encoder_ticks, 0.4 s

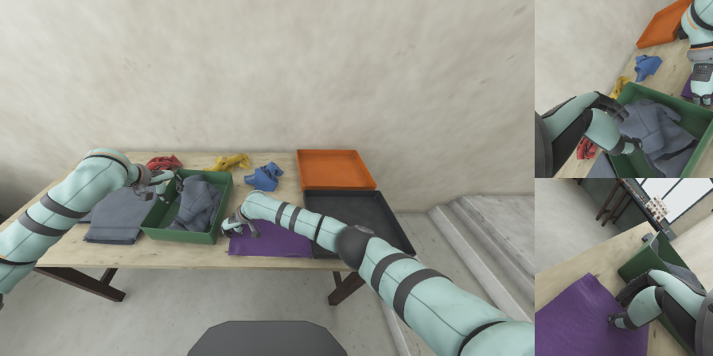R joints 58 6 -61 62 87 -61 -19, 440 127 813, 0 -1 -100, 3 100 -1, 20, tips 12 18 104, 18 51 105, 3 51 105. L joints 28 60 -13 116 85 -91 46, 475 290 1006, 0 0 -100, -94 34 0, 40, tips 13 -13 104, 18 -65 105, 4 -66 105. Torso joints 293. Base. Head 0 40. Camera 115 1 1428, 71 0 -70, 0 -100 0
2703,2121,1354,2750,3035,1350,1827,20,12,18,104,18,51,105,3,51,105,2367,2735,1900,3369,3019,1012,2576,40,13,-13,104,18,-65,105,4,-66,105,293,0,0,2048,2048,2504

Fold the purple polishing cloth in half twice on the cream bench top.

2697,2122,1354,2749,3033,1356,1819,0,15,41,98,17,41,101,3,47,103,2367,2736,1900,3370,3019,1012,2576,40,13,-14,105,18,-65,105,4,-66,105,292,0,0,2048,2048,2504
